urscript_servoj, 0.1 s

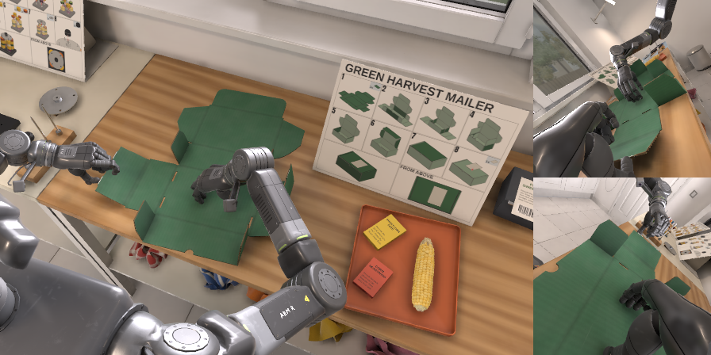R joints 48 25 -52 86 76 -73 -49, 462 -42 776, 1 1 -100, -1 100 1, 70, tips 15 1 124, 21 87 125, 4 87 125, -12 90 122, -27 92 108. L joints 19 59 -29 95 124 -51 -80, 428 238 811, 17 -46 -87, -30 82 -49, 30, tips 16 -16 107, 16 -79 108, 6 -43 74, -10 -40 66, -21 -39 59. Torso joints 267. Base. Camera -32 -372 1728, 53 20 -83, 32 -95 -3
servoj([0.8378, 0.4353, -0.9043, 1.5009, 1.3224, -1.2687, -0.8589]) # right
rq_move(68) # right
set_thumb([0.015, 0.001, 0.124]) # right
set_index([0.021, 0.087, 0.125]) # right
set_middle([0.004, 0.087, 0.125]) # right
set_ring([-0.012, 0.090, 0.122]) # right
set_little([-0.027, 0.092, 0.108]) # right
servoj([0.3282, 1.0291, -0.5079, 1.6659, 2.1586, -0.8881, -1.3883]) # left
rq_move(174) # left
set_thumb([0.016, -0.016, 0.107]) # left
set_index([0.016, -0.079, 0.108]) # left
set_middle([0.006, -0.043, 0.074]) # left
set_ring([-0.010, -0.040, 0.066]) # left
set_little([-0.021, -0.039, 0.059]) # left
set_torso([0.267])
set_base([0.000, 0.000, 0.0000])

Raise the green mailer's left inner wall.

servoj([0.8270, 0.4310, -0.9160, 1.4870, 1.3093, -1.2607, -0.8648]) # right
rq_move(75) # right
set_thumb([0.015, 0.006, 0.125]) # right
set_index([0.020, 0.088, 0.125]) # right
set_middle([0.004, 0.089, 0.126]) # right
servoj([0.3416, 1.0225, -0.5207, 1.7004, 2.1419, -0.8634, -1.3453]) # left
rq_move(180) # left
set_thumb([0.018, -0.018, 0.107]) # left
set_ring([-0.010, -0.041, 0.066]) # left
set_base([0.000, 0.000, 0.0004])
